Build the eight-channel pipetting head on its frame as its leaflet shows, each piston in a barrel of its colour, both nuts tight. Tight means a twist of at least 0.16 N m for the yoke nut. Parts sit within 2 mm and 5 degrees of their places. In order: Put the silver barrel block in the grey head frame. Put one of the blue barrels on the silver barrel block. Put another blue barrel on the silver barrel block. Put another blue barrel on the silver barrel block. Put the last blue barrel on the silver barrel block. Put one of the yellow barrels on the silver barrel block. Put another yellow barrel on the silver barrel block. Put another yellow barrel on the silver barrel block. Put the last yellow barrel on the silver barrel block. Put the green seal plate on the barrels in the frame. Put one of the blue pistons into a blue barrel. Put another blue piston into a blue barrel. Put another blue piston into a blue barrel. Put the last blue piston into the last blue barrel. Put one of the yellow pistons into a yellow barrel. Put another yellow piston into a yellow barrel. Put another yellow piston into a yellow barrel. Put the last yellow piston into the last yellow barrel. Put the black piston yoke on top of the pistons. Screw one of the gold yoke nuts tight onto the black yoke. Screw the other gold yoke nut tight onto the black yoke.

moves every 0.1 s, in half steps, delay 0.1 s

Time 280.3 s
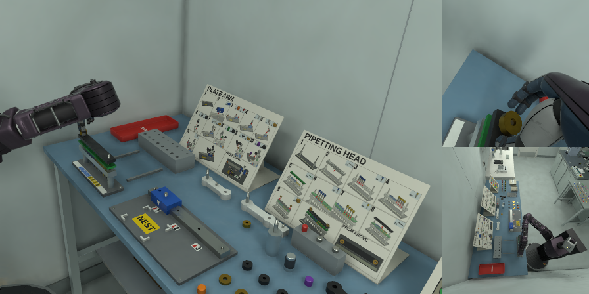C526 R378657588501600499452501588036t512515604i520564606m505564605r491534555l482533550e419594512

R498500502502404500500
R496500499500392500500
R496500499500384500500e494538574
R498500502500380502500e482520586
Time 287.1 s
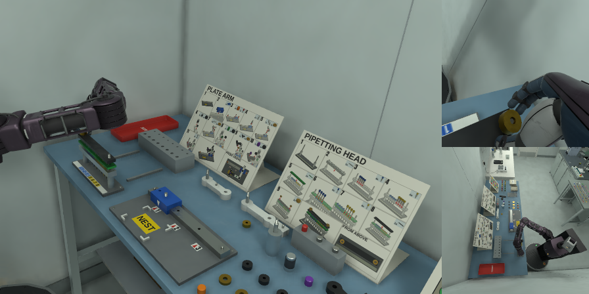C526 R378657588500600500402500518036t513515605i520564605m505564605r492534556l482532550e422608522

R496500499500438500500
hold
hold
hold
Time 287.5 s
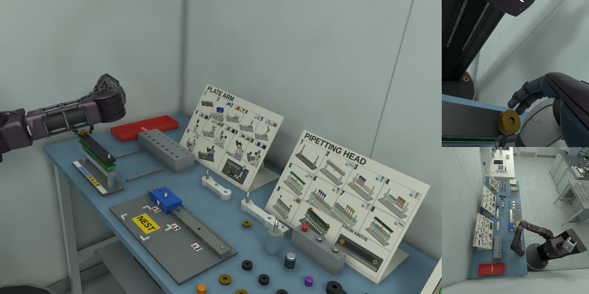C526 R378657588500600500402500481036t513515605i520564605m505564605r492534556l482532550e418608532

Rt500504500i500496500m500496500
Rt500506500i500489500m500489500
R498500500i500495500m500495500
Rt500505500i500494500m500494500
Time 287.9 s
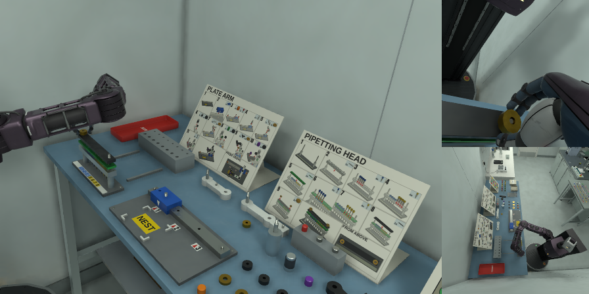C526 R378657588500600500402500481026t513519605i520557606m505558606r492534556l482532550e418607532

Rt500505500i500499500m500497500
R498500500500506500500t500502499i500497499m500498499
R498500500500540500500t501507498i499495499m500496498r500500498l500501499e508488469
R498500500500578498500t501512496i499493498m500494497l500500498
R498498498500598500500t502514496r500500497
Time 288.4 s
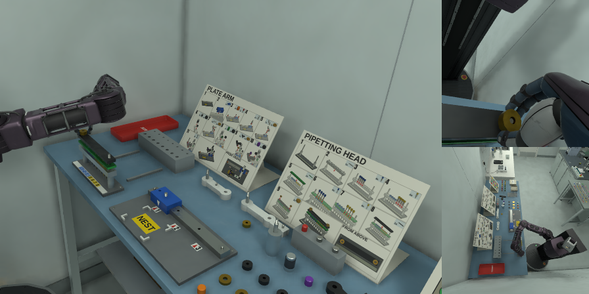C526 R378657588500600500400500491022t512521605i520556605m505556605r492534556l482533550e419607530

R498498500500606500500i499492498m500493498l501500498e513474423
R498498500500606500500r500500498l501500498
R498498500502604500500i498492498r500500498e489440448
R496498499502592500500r500500498l500500498
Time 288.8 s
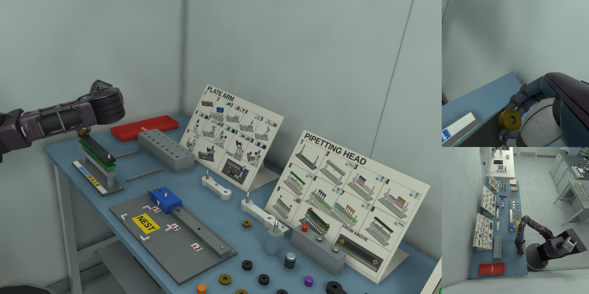C526 R378658588501600499419501558020t512522604i521555605m505556605r492534553l483533548e421601516

R496498499502582500500
R496498499500574500500t502513497r499500498l500500498e480456495
R496498499500576500500e500500502
R498498502500582500500r500500498l500500498e510524514
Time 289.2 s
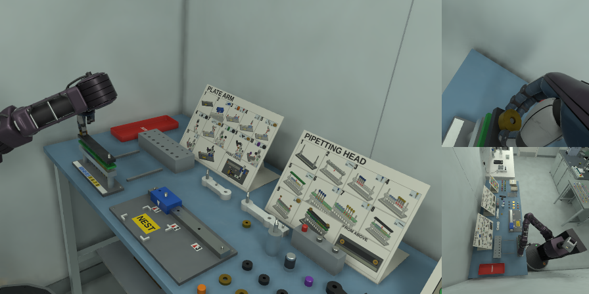C526 R378657587501600499465501594020t512522604i520555605m505555605r492534551l483533546e417589512

R500498502500592500500
R498498502500600500500
R498498502502604500500r500501499l500501499e463464578
R498498502502604500500e439442588
